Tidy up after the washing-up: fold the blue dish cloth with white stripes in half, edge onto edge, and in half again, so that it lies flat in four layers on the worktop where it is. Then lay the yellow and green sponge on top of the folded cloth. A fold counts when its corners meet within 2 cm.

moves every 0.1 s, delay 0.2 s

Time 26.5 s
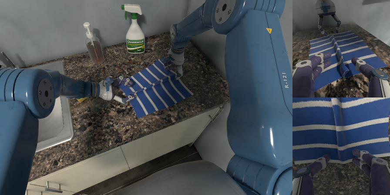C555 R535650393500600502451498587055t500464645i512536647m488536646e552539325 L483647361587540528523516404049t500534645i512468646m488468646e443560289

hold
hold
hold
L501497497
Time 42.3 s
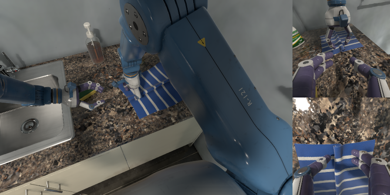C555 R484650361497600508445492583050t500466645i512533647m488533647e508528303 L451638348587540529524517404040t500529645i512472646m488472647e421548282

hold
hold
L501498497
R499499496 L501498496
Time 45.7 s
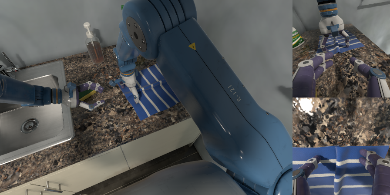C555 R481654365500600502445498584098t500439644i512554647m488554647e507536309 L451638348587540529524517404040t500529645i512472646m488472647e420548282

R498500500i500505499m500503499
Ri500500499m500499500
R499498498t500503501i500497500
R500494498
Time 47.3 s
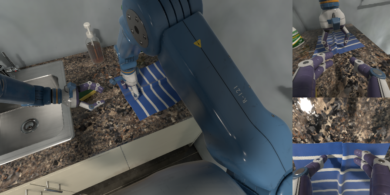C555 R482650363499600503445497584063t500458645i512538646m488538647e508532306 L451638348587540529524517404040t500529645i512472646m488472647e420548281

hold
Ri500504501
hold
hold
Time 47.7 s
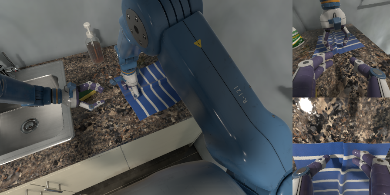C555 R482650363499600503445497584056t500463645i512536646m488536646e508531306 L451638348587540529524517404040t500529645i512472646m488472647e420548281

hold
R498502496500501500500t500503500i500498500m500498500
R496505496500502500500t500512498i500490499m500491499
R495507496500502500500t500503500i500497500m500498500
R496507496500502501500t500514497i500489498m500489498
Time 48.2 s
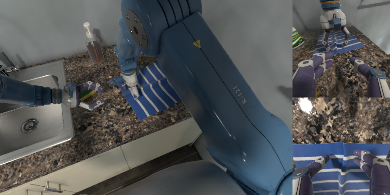C555 R482651363500600503446497584057t500463645i512537647m488537646e507532306 L451638348587540529524517404040t500529645i512472646m488472647e420548281

R496506496500502501500t500497501i500501500m500501501
R497504496500502501500m500501501
R498502496i500504501
R499501496t500503501i500496500m500496500
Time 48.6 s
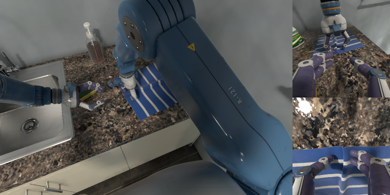C555 R480654362500600503449497586042t500471644i512530646m488530646e506534306 L451638348587540529524517404040t500529645i512472646m488472647e420548281

R499501497500500500500t500503501i500496500
Rt500503501i500495500m500495500
Rt500504500i500496500m500495500
Rt500504500i500496500m500495500
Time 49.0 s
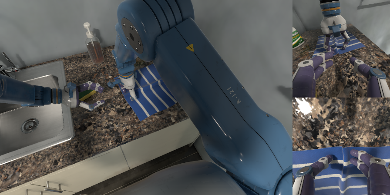C555 R480654362500600503450497586041t500471645i512529646m488529646e505535307 L451638348587540529524517404040t500529645i512472646m488472647e420548282

R500502497501500501500t500504500i500496500m500495500
Rt500504500i500496500m500495500
Ri500496500m500495500
R499501498501499501500t500503500i500496500m500495500
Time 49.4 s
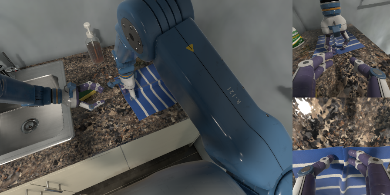C555 R480654362500600503450497587033t500474645i512525646m488523646e505535307 L451638348587540529524517404040t500529645i512472646m488472647e420548282

R499501498502499501500t500498501i500496500m500495500
Ri500496500m500495500
Ri500499500m500495500
R500502497501500500500i500502500m500495500
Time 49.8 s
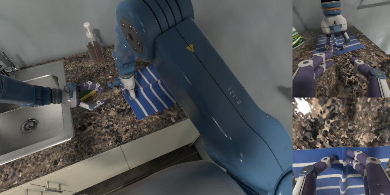C555 R480654362499600505450496586026t500476645i512520646m488518647e505534306 L451638348587540529524517404040t500529645i512472646m488472647e420548282

R500502497502500500500m500495500
Rm500495500
Rm500495500
Rm500495500
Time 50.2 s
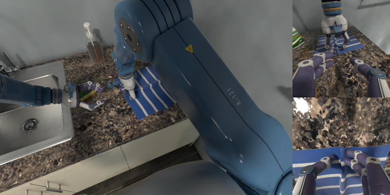C555 R480654362500600506450494586024t500476645i512521646m488512647e505534305 L451638348587540529524517404040t500529645i512472646m488472647e420548282

Rm500495500
Rm500495500
Rm500494500
Rm500494500
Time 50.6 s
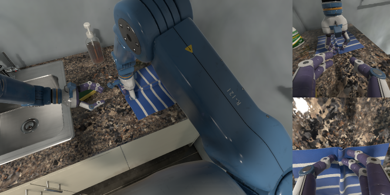C555 R480654362500600506450494586021t500476645i512522646m488507647e505534305 L451638348587540529524517404040t500529645i512472646m488472647e420548282

Rt500504499i500497499m500496498
Rt500515495i500488496m500489493
Rt500526489i500480493m500483489
Rt500525488i500480492m500482489
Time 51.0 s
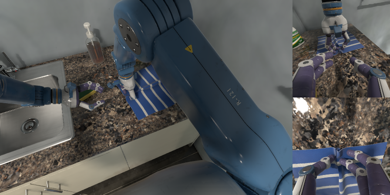C555 R480654362500600506450494586016t500478644i512520646m488501646e505534305 L451638348587540529524517404040t500529645i512472646m488472647e420548282

Rt500520491i500485495
Rm500483491
Rm500482491
Rt500519490i500492497m500481490
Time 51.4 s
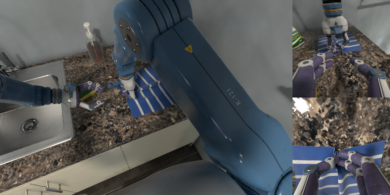C555 R480655362500600507450494586000t500489641i512504640m488498643e505534305 L451638348587540529524517404040t500529645i512472646m488472647e420548281

Rt500520490
R500500497
R500498497i500492496
R500494497t500521489i500491496
R500492497
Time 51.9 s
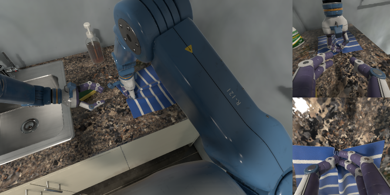C555 R480654362500600507450494586000t500489642i512503641m488497645e505534305 L451638348587540529524517404040t500529645i512472646m488472647e420548282

R500493497
Rt500515492i500495498m500487492
R499497497t500498499i500511503m500508500
Rt500479503i500527505m500529502
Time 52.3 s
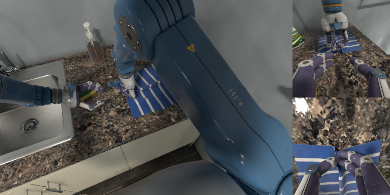C555 R480652362499600507450494586000t500490642i512503642m488498645e505532304 L451638348587540529524517404040t500529645i512472646m488472647e420548281

Rt500473503i500528504m500535502
Rt500475503i500524502m500530501
Rt500488501m500518500
Ri500506500m500508500
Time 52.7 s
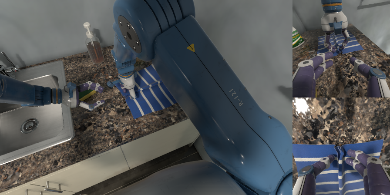C555 R480652362500600507450494586038t500470645i512527646m488524647e505532304 L451638348587540529524517404040t500529645i512472646m488472647e420548281

Rm500503500
hold
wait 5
R507496501
R517492507
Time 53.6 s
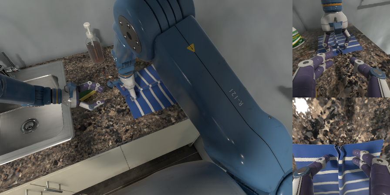C555 R480652362500600507450494586055t500463646i512535646m488535647e505532304 L451638348587540529524517404040t500529645i512472646m488472647e420548281

R528489513
R536487517
R541487520
R542488521 Lt500501500i500499500m500499500
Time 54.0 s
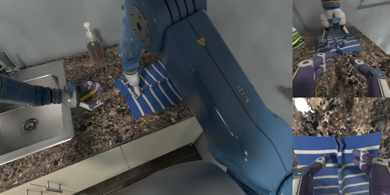C555 R486650366499600507450494586055t500463646i512535646m488535647e511530307 L451638348587540529524517404040t500529645i512472646m488472647e421548282

R545490523500501499500 L507500501t500503500i500498500m500497500
R547493524499501499500 L518501505
R549495525499501499500 L529503509i500498500m500498500
R552496526498501499500 L537504513
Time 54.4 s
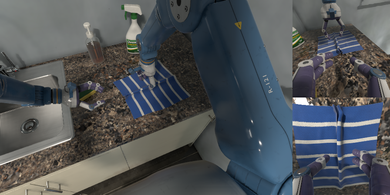C555 R503645375498600506450494586056t500463646i512535646m488535647e528527314 L452638348587540529524517405041t500530645i512471646m488471647e421548282

R551498525 L539505514501500500500
R550500524499501498500 L539506513
R538507517499501498500 L536507511501500500500
R521515508 L532509509
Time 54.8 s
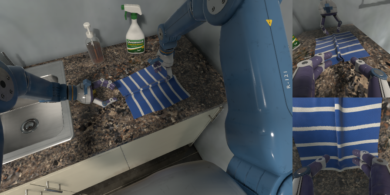C555 R523644386498600503451496587056t500463646i512535646m488535647e545531321 L465641354587540529524517404045t500532645i512470646m488470647e431551286

R509516502 L528510507
L523510505
R502500498 L516506501
L509501499
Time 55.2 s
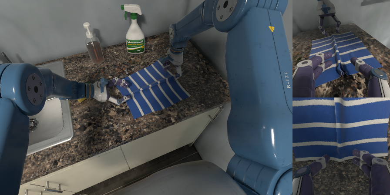C555 R533649391499600502451498587056t500463646i512535646m488535647e551537325 L478645359587541529523518404045t500532645i512470646m488470647e440556288

hold
hold
hold
R502499498
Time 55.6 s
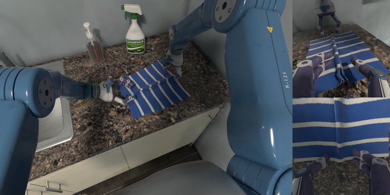C555 R533650391499600502451498587056t500463646i512535646m488535647e551538325 L482647360587540529524518405045t500532645i512470646m488470647e443559289

hold
R503499498 L502498497
R503499499
hold
hold
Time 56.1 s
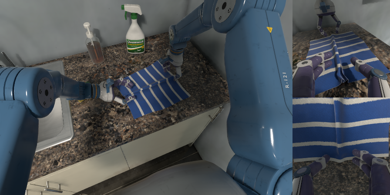C555 R533650391499600502451498587056t500463646i512535646m488535647e551538325 L482647360587540529524518405045t500532645i512470646m488470647e443559289

hold
R502502497 L501503498
R500505496 L501507498501500500500
R499508496 L500510499
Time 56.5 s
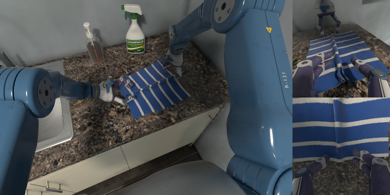C555 R533650392499600502451498587056t500463646i512535646m488535647e551538325 L482647360587540529524518405045t500532645i512470646m488470647e443559289

R500508497 L501510499501501500500
R500507497 L501509498501501500500
R500505497t500505500i500495500m500495500 L501507497
L502503497502501500500t500495499i500504499m500504499
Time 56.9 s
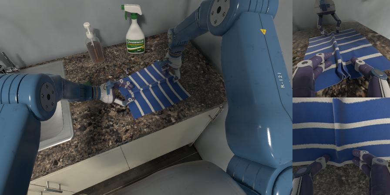C555 R532654391499600502451498587056t500463646i512535646m488535647e550540326 L482652361587540529523519405045t500532645i512470646m488470647e442563290

R502502497t500505500m500495500 L502500497502501500500t500495500i500505500m500505500
Rt500505500i500495500m500495500 L502499498503501501500
R502502498501500500500t500505500i500495500m500495500 L502498498503501501500t500490498i500508499m500508499
Rt500505500i500495500m500495500 L502498498503502501500t500479493i500516496m500516496
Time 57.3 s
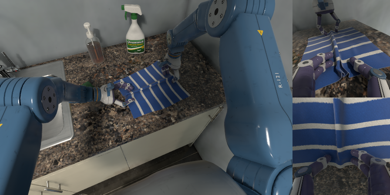C555 R531654391500600502451498587048t500466646i512531646m488531647e549541327 L481654362587540529522521405038t500528645i512473646m488473646e441566290

Rt500505500i500495500m500495500 L502498498503502501500t500477491i500518494m500518494
R502502499502501500500t500505500i500495500m500495500 L502499498504502501500t500480492i500517495m500517495
Rt500505500i500495500m500495500 L503498498504501501500t500509505i500496503m500496503
Rt500505500i500495500m500495500 L503498497t500510507i500494504m500494504
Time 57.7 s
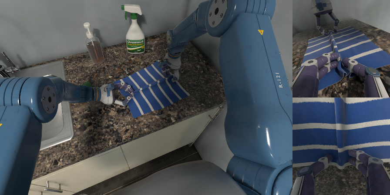C555 R531654391500600502451498587038t500470645i512525646m488525647e549541327 L481654362587541529520526405002t500507638i512489642m488488642e441566290

Rt500505500i500495500m500495500 L502498497501501500500t500503504i500498503m500499502
R503502498501500500500t500504500i500495500m500495500 Lt500490497i500507498m500508498
R503502498502500500500t500504500i500495500m500495500 L502498498t500487495i500509497m500510497
Rt500504500i500495500m500495500 Lt500501503i500501502m500501502
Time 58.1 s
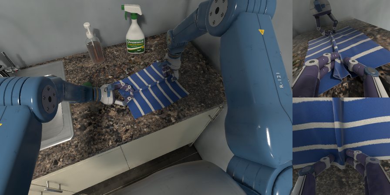C555 R531654391500600503451497587027t500475645i512519646m488520647e549540326 L481654361587541529518529406008t500512643i512487645m488487645e441566290

Rt500504500i500495500m500495500 Lt500504505i500498503m500499503
R502502499502500500500t500504501i500495500m500495500 L502497497t500503504i500499503m500500502
Rt500503501i500495500m500495500 L502496497t500498502i500503501m500503501
Rt500503501i500495500m500495500 Lt500496500i500504500m500505500
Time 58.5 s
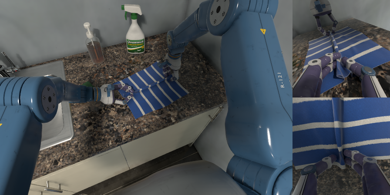C555 R531654391500600505451496587017t500480645i512514646m488514647e549540326 L481654362587540529518529406002t500509645i512490646m488490646e441566290

Rt500504501i500495500m500494500 Lt500495500i500505500m500505500
Rt500504501i500495500m500494500 L503498498t500494500i500505500m500506500
Rt500504501i500495500m500494500 Li500505500m500507499
R503502498t500504501i500495500m500494500 L502498498t500496499m500506499
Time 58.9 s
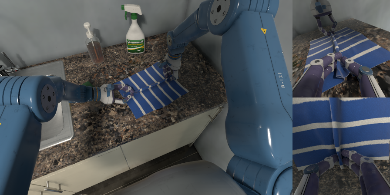C555 R531654391500600506451495587006t500485645i512508647m488508647e549539326 L481653361587540529518529406000t500506646i512494647m488492648e441565290

Rt500504500i500495500m500494499 Lt500485492i500510495m500514494
Rt500505500i500495500m500495499 Lt500474484i500518490m500522488
Rt500501500i500499500m500497499 Lt500468478i500523486m500527484
Rt500512495i500491495m500489495 Lt500469479i500521488
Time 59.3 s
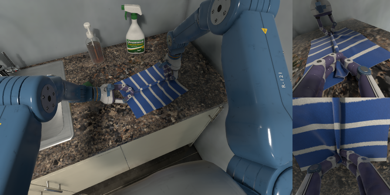C555 R531654391500600506451494587000t500490646i512504647m488503647e549539326 L481653362587540529518529406000t500505647i512498646m488493648e441565290

Rt500522488i500482490m500481490 Lt500470480
Rt500529482i500477486m500475485
hold
L503498498
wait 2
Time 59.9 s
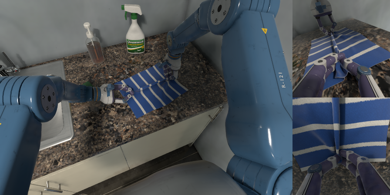C555 R531654391499600506451494587000t500491645i512503646m488502647e549539326 L481653361587540529518529406000t500504646i512501645m488494648e441565290

Rm500476486
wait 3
R503498498499501500500 L502495498497499499500
R504493498 L502491498493498499500
R505486498498502499500 L502485498489497499500
R506481497497502499500 L502481498486496500500
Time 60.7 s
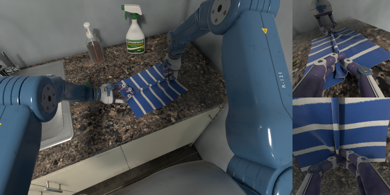C555 R531654391499600506451495587000t500491645i512503646m488502647e550539326 L482653362587541529519528406000t500504646i512501645m488494648e441565290

R506476496497502499500 L501476498485496500500
R506472496498502499500 L501472498486497500500
R506468496498503499500 L501468499490500500500
R506466496 L501467499494503499500
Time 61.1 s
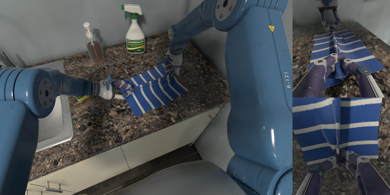C555 R532647390500600502453498588000t500491645i512503646m488502647e551536324 L481647362585546526524510403000t500503646i512501645m488494648e443558289

R505470496 L501470498498504499500
R504477496500501499500 L500476498500503500500
R504487496 L501485497500502500500
R503495497
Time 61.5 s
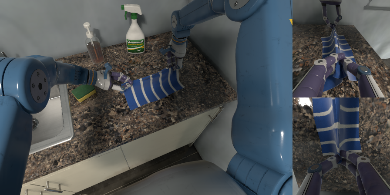C555 R534635389500600500455500589000t500491645i512503646m488502647e554529320 L481635363585548520523500403000t500503646i512501645m488494648e444551287

hold
hold
hold
R503499498
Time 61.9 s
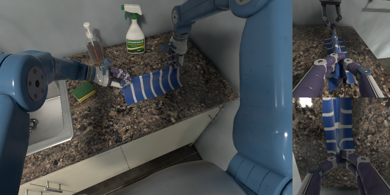C555 R534632389501600500456500590000t500491645i512503646m488502647e554527319 L481631363586549518521499402000t500503646i512501645m488494648e445549287

hold
hold
hold
hold
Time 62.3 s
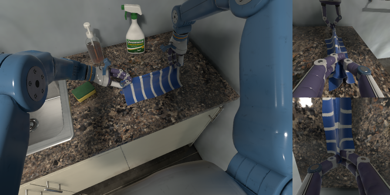C555 R534632389501600500456500590000t500491645i512503646m488502647e554527319 L481631363586548518521499402000t500503646i512501645m488494648e445549287

hold
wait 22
R503487497500501500500 L501487497501501499500
R504475496500502500500 L501474497501501498500
R505465495 L501464496501500497500
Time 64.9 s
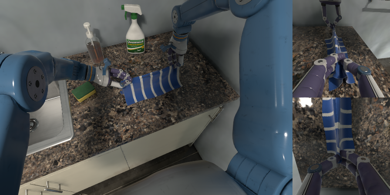C555 R534632389501600500456500590000t500491645i512503646m488502647e554527319 L481631363586548518521499402000t500503646i512501645m488494648e445549287

R505463494500502500500 L502463495501500497500
R504469495500502500500 L502469496
R504480497500502499500 L501479498
R502503501 L499502502500501502500
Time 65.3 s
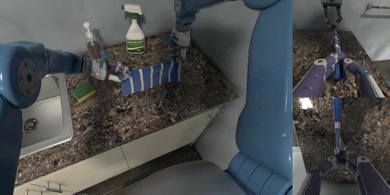C555 R534620388500600500458500591000t500491645i512503646m488502647e557521314 L481619363587546519521499402000t500503646i512501645m488494648e446542284

R500524506 L498523505499501505500
R497534512 L497532510498500508500
R496534516 L495532513498500510500
R494532517 L494532513497499511500
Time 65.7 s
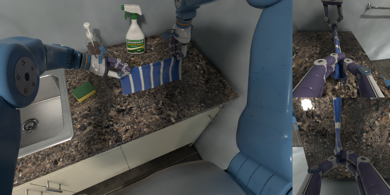C555 R534619389501600500459500591000t500491645i512503646m488502647e556522315 L480619365586549518520499402000t500503646i512501645m488494648e445543285

R494531518 L493532511496497511500
R493530519 L492531511496493510500
R493532517500500500500 L492530511497490508500
R494534513498500500500 L492529512498487506500
